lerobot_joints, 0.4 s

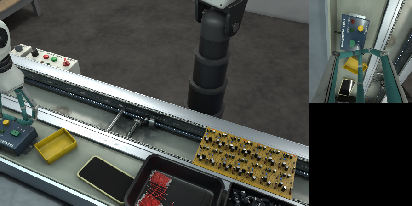R joints 72 39 -88 70 -101 76 29, 603 -215 72, 0 0 -100, -100 -5 0, 1, tips 0 -5 198, 8 3 199, -7 3 199. Torso joints 417. Base. Camera 735 469 730, -49 -51 -71, -72 69 0
{"j1.pos": 72.4, "j2.pos": 39.5, "j3.pos": -88.0, "j4.pos": 70.2, "j5.pos": -100.5, "j6.pos": 76.1, "j7.pos": 28.8, "grip.pos": 1, "thumb_x.pos": 0.0, "thumb_y.pos": -4.6, "thumb_z.pos": 198.2, "index_x.pos": 7.6, "index_y.pos": 3.1, "index_z.pos": 199.0, "middle_x.pos": -7.3, "middle_y.pos": 3.2, "middle_z.pos": 199.0, "t1.pos": 417.1, "forward.pos": 0.0, "left.pos": 0.0, "turn_left.pos": 0.0}

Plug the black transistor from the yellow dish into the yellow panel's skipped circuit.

{"j1.pos": 71.6, "j2.pos": 39.5, "j3.pos": -88.7, "j4.pos": 68.4, "j5.pos": -100.5, "j6.pos": 74.4, "j7.pos": 8.3, "grip.pos": 0, "thumb_x.pos": 0.0, "thumb_y.pos": -2.9, "thumb_z.pos": 197.7, "index_x.pos": 2.8, "index_y.pos": 1.7, "index_z.pos": 197.6, "middle_x.pos": -2.7, "middle_y.pos": 1.8, "middle_z.pos": 197.5, "t1.pos": 417.1, "forward.pos": 0.0, "left.pos": 0.0, "turn_left.pos": 0.0}
